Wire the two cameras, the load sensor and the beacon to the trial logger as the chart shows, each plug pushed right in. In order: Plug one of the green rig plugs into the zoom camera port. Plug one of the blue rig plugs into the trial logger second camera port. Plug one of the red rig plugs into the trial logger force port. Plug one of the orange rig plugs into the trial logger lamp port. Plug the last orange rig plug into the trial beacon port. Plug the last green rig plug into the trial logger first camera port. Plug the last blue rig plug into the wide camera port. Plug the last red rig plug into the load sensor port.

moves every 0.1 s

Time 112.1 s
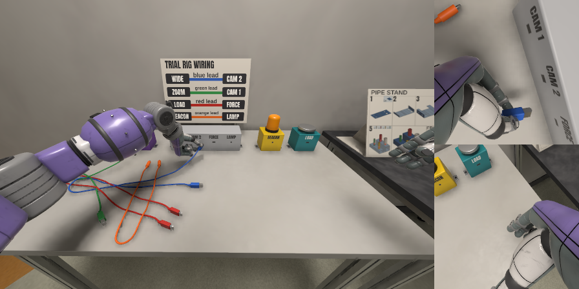C532 R588537304434575505562550560096t515488623i521606624m504606625r487607622e627530227 L482580376578547540555417490001t517465624i516442625m507455562r490457556e419546291

L487509510495487475500t503480493i503519492e489518491
L488510509497488476500t503478491i504521491
L489510508498489477500
L491509506499490480500
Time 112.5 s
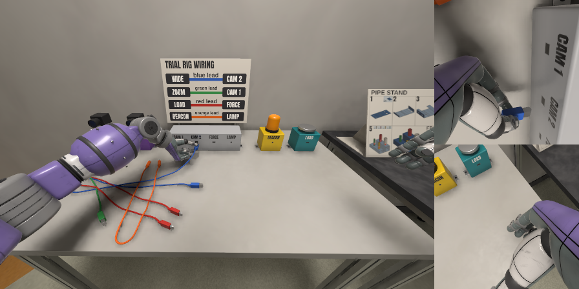C532 R588537304434575505562550560096t515488623i521606624m504606625r487607622e627531227 L477583380582522552524403503000t517464624i516442625m507455562r490457556e415555287

L493508505500492484500t502486495i503515494
L495506504501494488500t501492498i501510497
L497503502501497493500
L498502501500499497500t501491497
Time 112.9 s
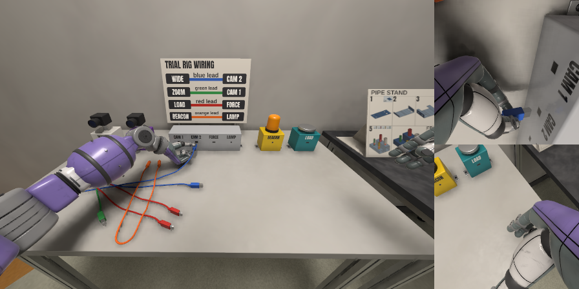C532 R588537304434575505562550560096t515488623i521606624m504606625r487607622e627531227 L475585382580506560505400504002t517465624i516442626m507455562r490457556e413560284

hold
hold
L502499503502500502500
L503499506504500503500
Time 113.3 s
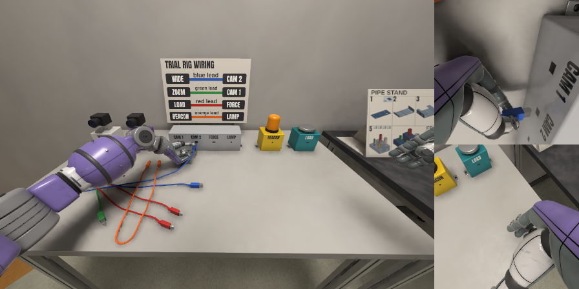C532 R588537304434575505562550560096t515488623i521606624m504606625r487607622e627531227 L475585383580506560506400503002t517465624i516442626m507455562r490457556e414560284

L503499506
L501500504501500501500
L500500504t499490497i502511496
L500500504
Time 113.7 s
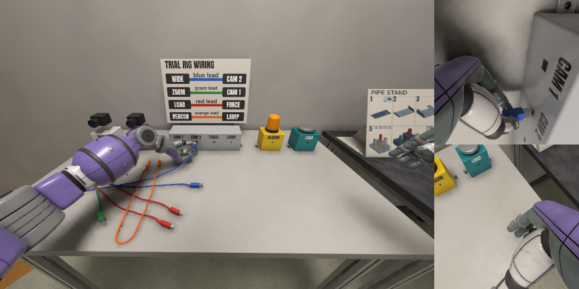C532 R588537304434575505562550560096t515488623i521606624m504606625r487607622e627531227 L476585385580506560508400500002t516465624i516442626m507455562r490457556e416560285

L501499504500498500500
L501499504500496500500
hold
L501499501
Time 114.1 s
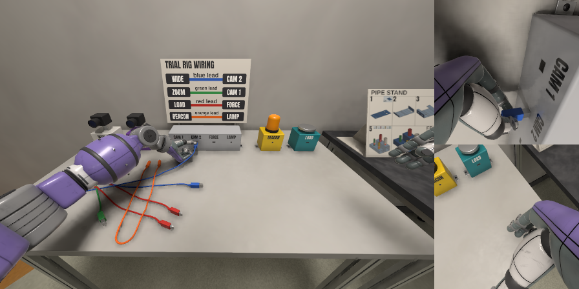C532 R588537304434575505562550560096t515488623i521606624m504606625r487607622e627531228 L476585386578506563508400501002t515465624i516442625m507455562r490457556e416560286

Lt501488496i502513495m500500501
Lt501485495i502515494
Lt502480493i504520492
L501499503t503472488i505528487
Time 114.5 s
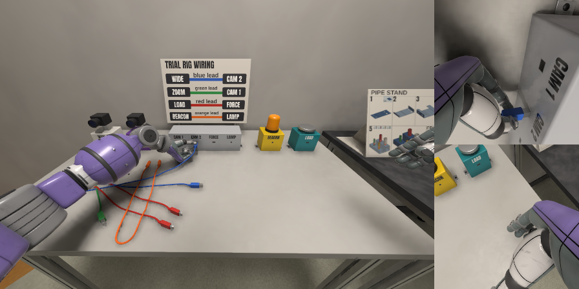C532 R588537304434575505562550560096t515488623i521606624m504606625r487607622e627531227 L476585386578506562508400501000t516464624i519442626m507455563r490457556e416560286

L501498504t504469485i505532483
L501496506
L501496507t504469485
L501496508
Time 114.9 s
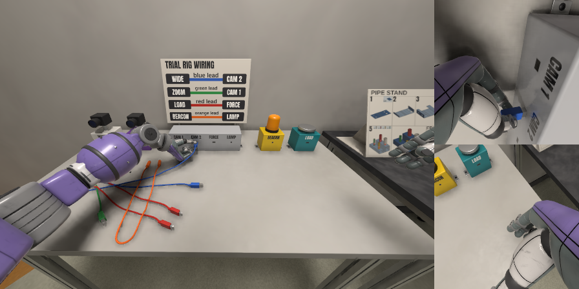C531 R588537304434575505562550560096t515488623i521606624m504606625r487607622e627531228 L476585388578507563508400501000t515463624i516442626m507455563r490457556e418559287

L501497507
L501496507
L501495508
L502495509
